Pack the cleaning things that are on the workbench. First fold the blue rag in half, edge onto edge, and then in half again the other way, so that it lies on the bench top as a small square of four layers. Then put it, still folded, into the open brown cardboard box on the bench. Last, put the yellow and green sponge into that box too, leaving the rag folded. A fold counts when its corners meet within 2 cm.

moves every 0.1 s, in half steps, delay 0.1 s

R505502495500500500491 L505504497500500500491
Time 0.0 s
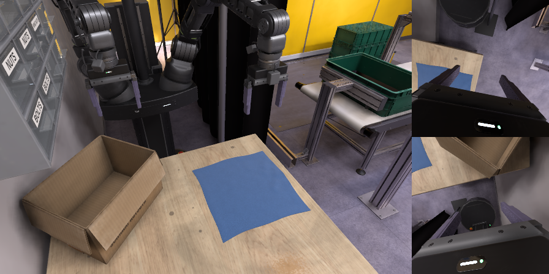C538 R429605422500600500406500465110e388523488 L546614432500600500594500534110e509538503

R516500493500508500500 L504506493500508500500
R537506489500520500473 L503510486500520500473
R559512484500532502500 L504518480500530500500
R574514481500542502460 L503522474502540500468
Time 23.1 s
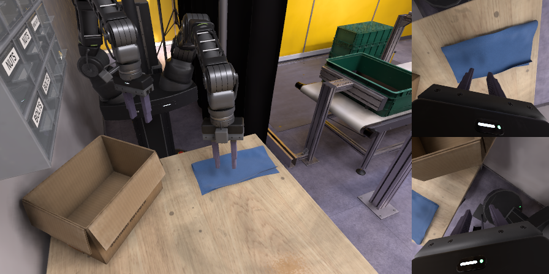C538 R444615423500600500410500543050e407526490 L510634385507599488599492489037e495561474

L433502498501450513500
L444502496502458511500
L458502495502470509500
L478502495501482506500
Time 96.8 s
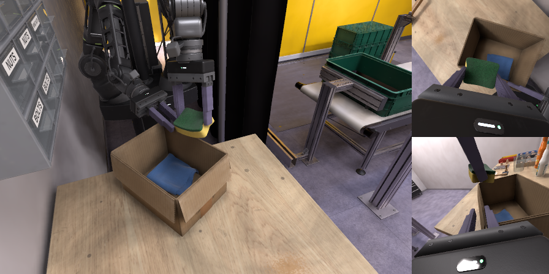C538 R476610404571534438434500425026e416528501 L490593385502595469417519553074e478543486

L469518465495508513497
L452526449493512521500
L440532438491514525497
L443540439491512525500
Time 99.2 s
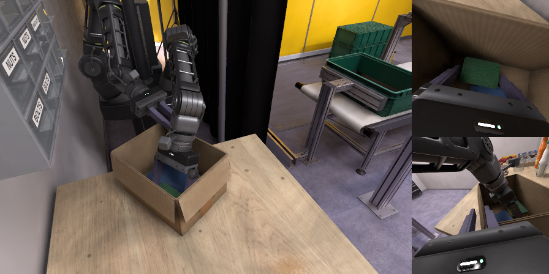C538 R476610404571534438434500425026e415528501 L470641360475589461423506563108e481569468

L503484497
L504464499
L506442501500500502500
L505426503
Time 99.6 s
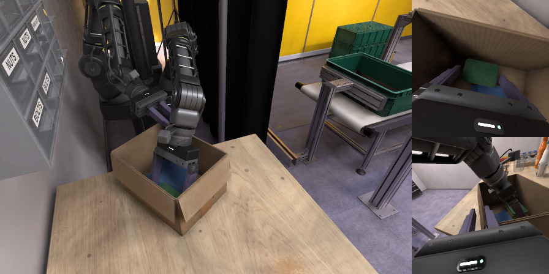C538 R476610404571534438434500425026e415528501 L470635361475589461422506563108e481567469

L505414507
L508410512
L513408517
L517412524503498497500
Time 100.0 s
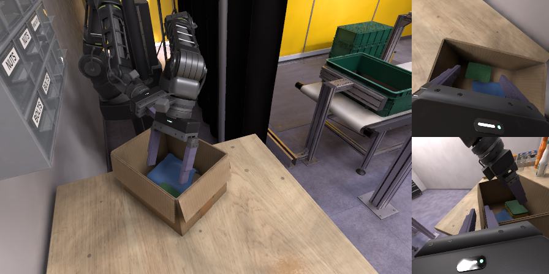C538 R476610404571534438434500425026e416528501 L471615364474588460422506563108e482560472

L524426532506496491500
L534442540509494486500
L545462548511492478500
L550476552512492472500
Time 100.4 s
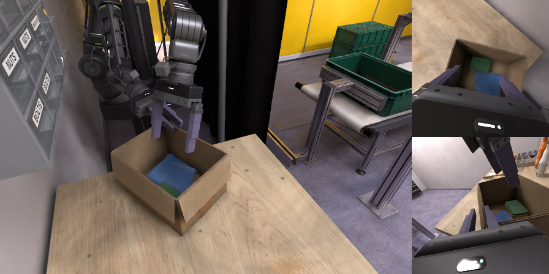C538 R476610404571534438434500425026e416528501 L477599373484592463421510560108e481552478

L545486546512492474500
L538492535510494480500e460470533
L523498517506496489500e464480523
hold
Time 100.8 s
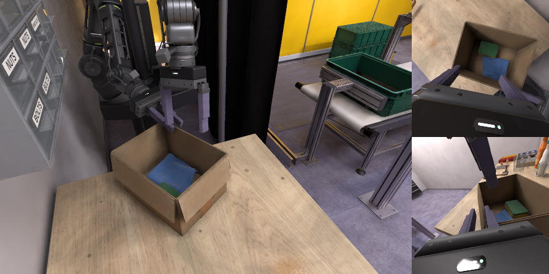C538 R476610404571534438434500425026e416528501 L485595383501595470420519557108e477544484

hold
hold
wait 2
L501504496
hold
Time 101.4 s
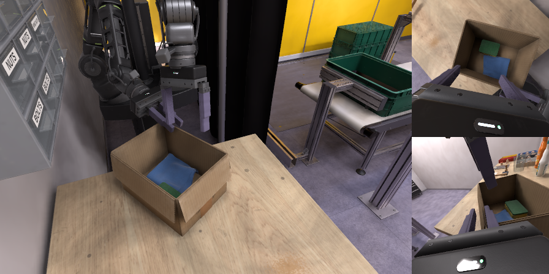C538 R476610404571534438434500425026e416528501 L485596383502595470420519557108e476544484

hold
hold
R503504497502502500474 L527500506501506496500
L555498518504514493500
R505504495500500500500 L580496527504520491500
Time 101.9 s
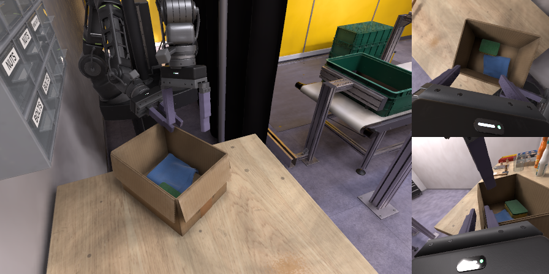C538 R476610404571535438434500425026e415528501 L485596384502596470421519558108e476543485

R505504495 L597496535504524489500
L604496538506526489500
L604498540506526489500
L601504544506522489500
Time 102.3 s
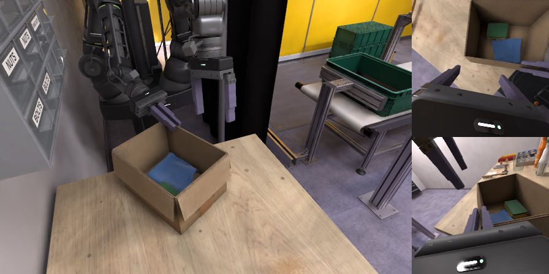C538 R476611404570535438434500425011e415527501 L503594392505596473433523570108e484539489

R504502493 L600508548508520490500
R505502478498506498500 L602510550508518491500
R505500456498512500500 L600512550508516493500
R505500440500516500500 L600512550508516491500
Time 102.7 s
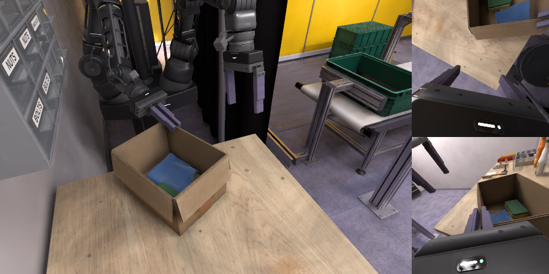C538 R476610402569535437433500426010e416528501 L528595405508597477450524583108e493536495

R502498425498520500500 L594510547508516491500
R501498420498522500500e529516496 L580508537506514493500
R502498423498522500500e531518496 L562508527505510495500
R501498429498524502500e530520502 L534504513
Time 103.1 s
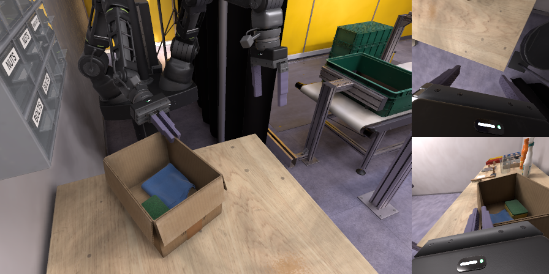C538 R476610390561536429424501435010e424532497 L546596416511597480460523589108e500536499

R500500434498528502500e535522509 L514502501
R497498444496530501500e540528523 L505500495500500500500
R497498456496532501500e546536534
R496498460498534500500e549544539
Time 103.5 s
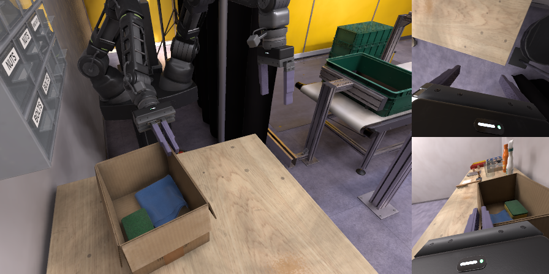C538 R475611374543536417411500454010e435540497 L551597419512598481464522591108e501536500

R496498460498534500500e552550535
R492498460496534501500
R492498460496534501500
R491498463498532502500
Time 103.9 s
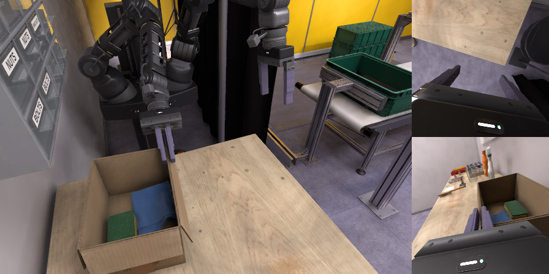C538 R473610365520536409402500479010e449555502 L551597419512598481464522591108e501536500

R490498469498532502500
R489500483498534502500
R488500498498534502500
R486500507498532502500 L505502497
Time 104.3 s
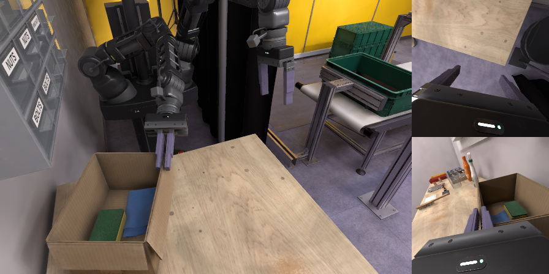C538 R470610360495536407400500505010e458572502 L551597419512598481464522591108e501536500

R485502511498532502500
R485502511498530502500
R486504509498528502500
R489506506498522502500
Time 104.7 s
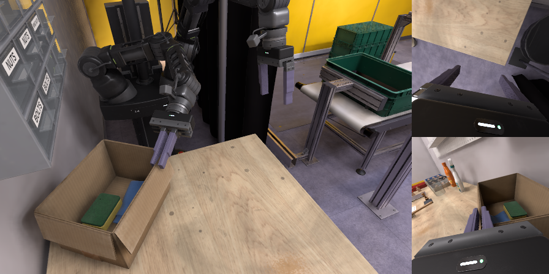C538 R466610363472535411405500530010e461584501 L551597419512598481464522591108e501536500

R493506503500514502500
hold
hold
R505504497
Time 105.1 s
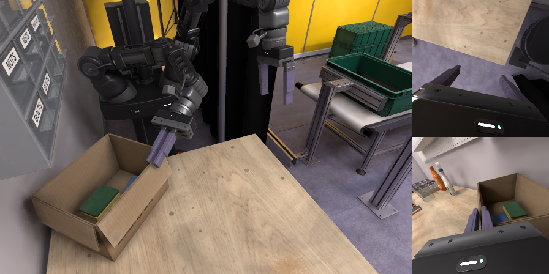C538 R463611364461535415409501541010e461588498 L551597419512598481464522591108e501536500

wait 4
L507502495
hold
hold
hold
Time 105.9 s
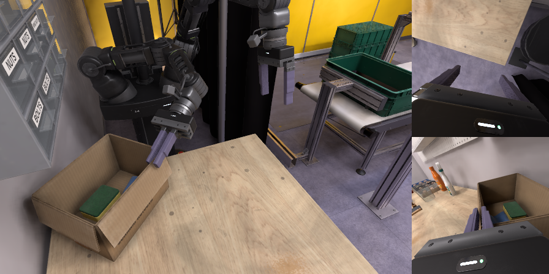C538 R463611364462535415409501541010e461588498 L551597419512598481464522591108e501536500

R505504497500500502516
hold
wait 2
R505504495
hold
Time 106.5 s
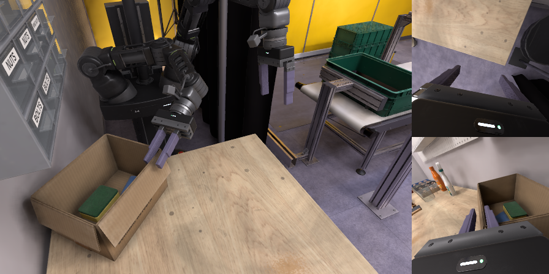C538 R463611364461535415409500541026e461588498 L551597419512598481464522591108e501536500

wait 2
R505502495
hold
R505492497500500500505
R505476497
R506460493500498500515
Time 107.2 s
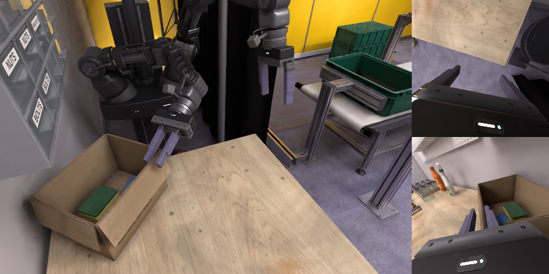C538 R463609364461535415409500541026e461587498 L552597419512598481464522591108e501536500

R506454489504494501500
R510458482509488498514
R512470472513482497500
R511478466517478495506
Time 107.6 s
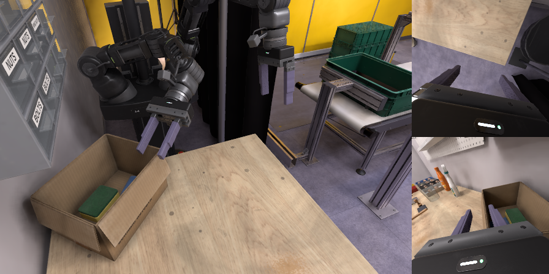C538 R464600362466538414407499537047e459579497 L552597419512598481464522591108e501536500

R512484462520474494500
R514486464522472494506
R513488466522472494500
R510492471523474497503
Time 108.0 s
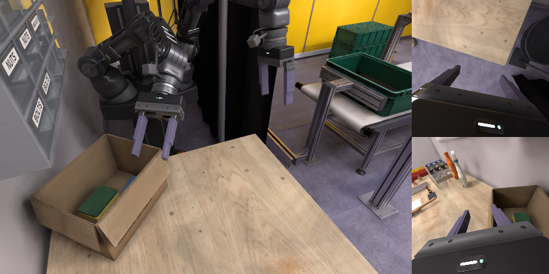C538 R465596355483552416402498518059e451562489 L551597419512598481464522591108e501536500

R505500478525476497500
R501508486527478498500
R497514493529480500500
R495516495530482502504
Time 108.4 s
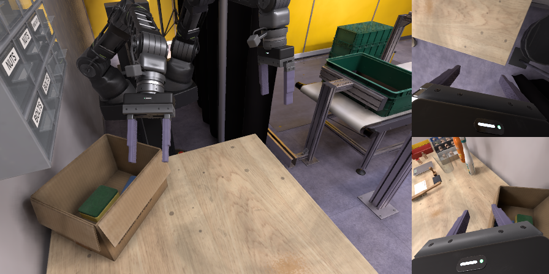C538 R465596351500569428400498498062e439551478 L551597419512598481464522591108e501536500

R495516495530482502500
R495516495530482502503
R497514495530484502500
R497510493527486500500
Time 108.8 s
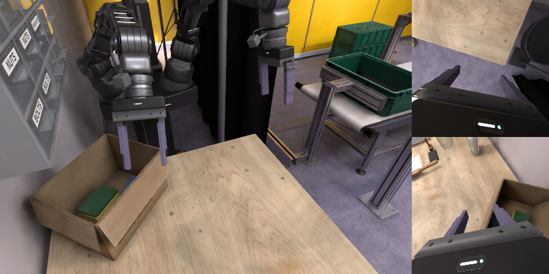C538 R463600351507584446401498483069e430550465 L551597419512597481464522591108e501536500

R498510491522488501500
R502508492514490501500
R504502491506496499500
R506500491502500500500
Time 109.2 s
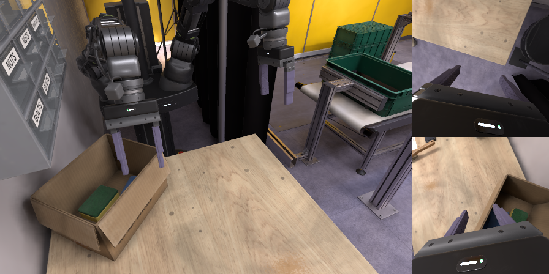C538 R462602351511590459403500475069e425558453 L551597419512598481464522591108e501536500

hold
hold
R497498495500496508460
R488498499501490516460
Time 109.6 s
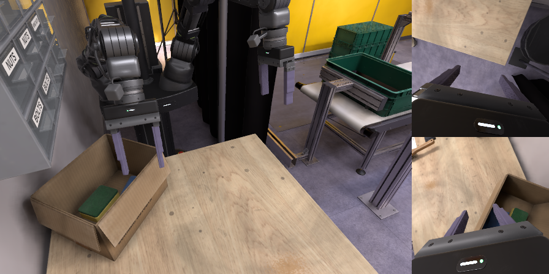C538 R462602352510591459403499475069e425558452 L551597419512598481464522591108e501536500

R483498503501486523460
R478500508502484527460
R474502509502482531460
R474500509501482533460
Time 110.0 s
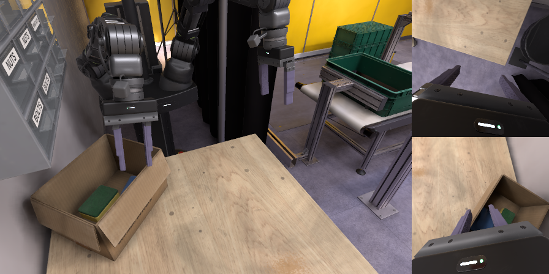C538 R456602354498592460409482464044e426558454 L551597419512598481464522591108e501536500

R474500509502482531468e507464542
R474502509502480531500
R474504509504480529500
R476510507507480526500
